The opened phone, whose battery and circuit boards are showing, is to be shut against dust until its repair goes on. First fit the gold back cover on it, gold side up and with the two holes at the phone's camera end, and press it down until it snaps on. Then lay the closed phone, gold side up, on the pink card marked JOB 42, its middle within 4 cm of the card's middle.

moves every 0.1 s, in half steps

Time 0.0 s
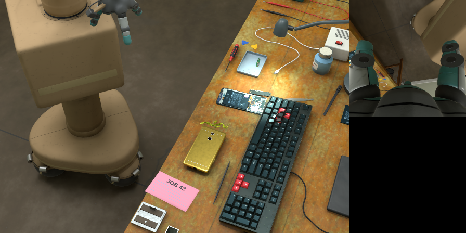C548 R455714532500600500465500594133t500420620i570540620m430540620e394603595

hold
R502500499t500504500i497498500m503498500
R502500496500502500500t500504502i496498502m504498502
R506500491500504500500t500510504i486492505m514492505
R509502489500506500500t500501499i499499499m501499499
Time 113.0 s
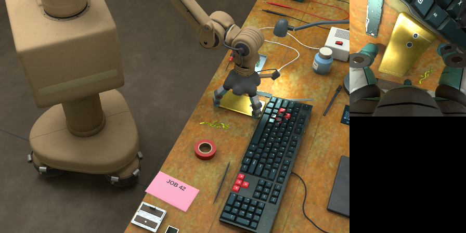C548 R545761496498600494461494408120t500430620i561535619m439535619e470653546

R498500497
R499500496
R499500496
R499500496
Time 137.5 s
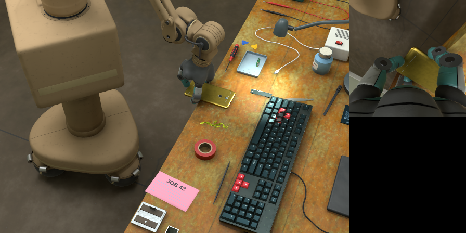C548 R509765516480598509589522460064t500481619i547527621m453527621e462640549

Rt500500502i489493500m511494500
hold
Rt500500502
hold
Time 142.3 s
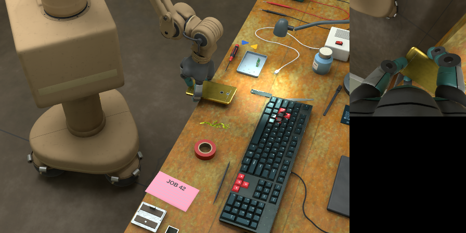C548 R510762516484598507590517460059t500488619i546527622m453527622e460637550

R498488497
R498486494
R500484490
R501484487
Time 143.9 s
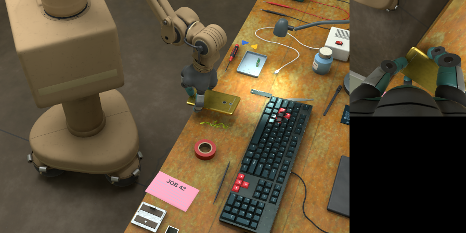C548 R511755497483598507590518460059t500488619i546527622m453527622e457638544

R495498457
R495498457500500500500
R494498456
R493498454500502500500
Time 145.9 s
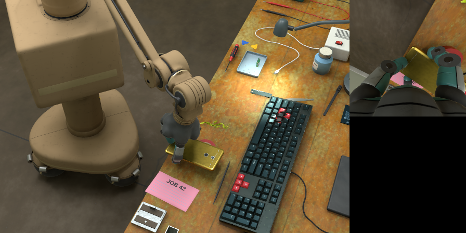C548 R495755451480597511586523455059t500488619i546527622m453527622e450656522

R483498461
R483498461498502501500
R482498464
R483498465
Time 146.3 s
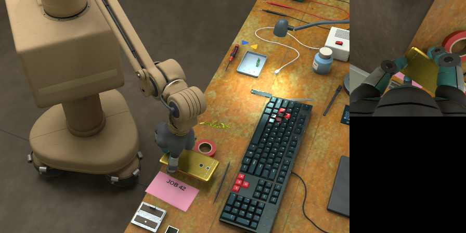C548 R492755443479597510586523455059t500488619i546527622m453527622e448661518

R485498467500502500500
R486500466
R489502469
R488502472500500500500
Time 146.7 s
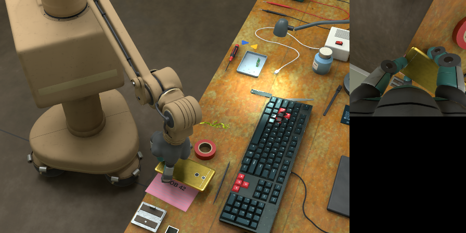C548 R489755436479597511585524454059t500488619i546527622m453527622e447666515

R487504475
R487508475
R490510478
R492508481498502501500
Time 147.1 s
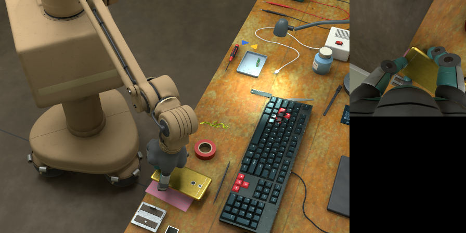C548 R487757431479597511585524454059t500488619i546527622m453527622e446672513

R493508483
R493508486500500500500
R494508487
R495506489
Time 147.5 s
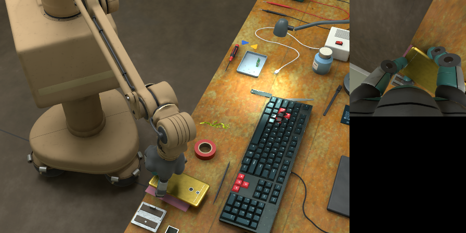C548 R485759427478597512585525454059t500488619i546527622m453527622e445677511

R496504491
R498502494
R498502497
hold
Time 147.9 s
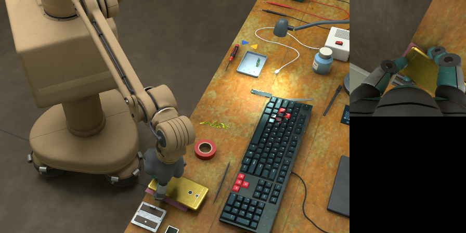C548 R485760426478597512585525454059t500488619i546527622m453527622e445680510

R500498500
hold
hold
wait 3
R500500500
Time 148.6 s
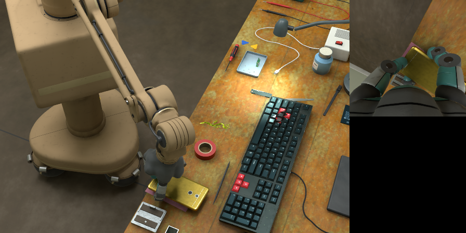C548 R485760426478597512585525454059t500488619i546527622m453527622e445680510

hold
R500502500
R498502501
R498502501
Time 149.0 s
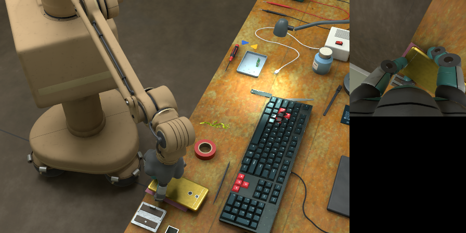C548 R485761426478597512585525454059t500488619i546527622m453527622e445681510

R500502500
R500504500
R500504500
R500504500
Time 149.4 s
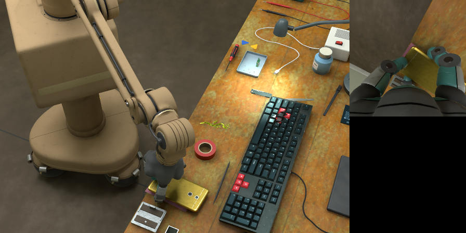C548 R485762426478597512585525454059t500488619i546527622m453527622e445681510

R500502500
R500502500
R500498500
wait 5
Rt500495500
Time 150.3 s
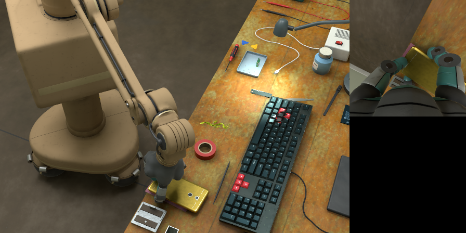C548 R485762426478597512585525454059t500488619i546527622m453527622e445682510

Rt500489501
hold
Rt500489500
Rt500492498
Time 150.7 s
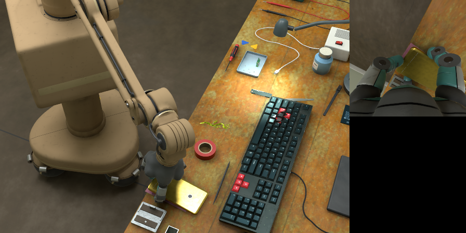C548 R485762426478597512585525454066t500478619i546527622m453527622e445682510

Rt500500499
hold
hold
hold
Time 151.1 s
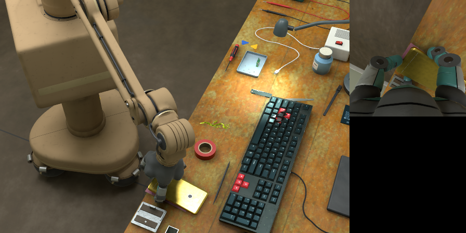C548 R485762426478597512585525454066t500477618i546527622m453527622e445682510

hold
Rt500497501i494496498m506497498
Ri493496498m507496498
hold
Rt500498501
hold
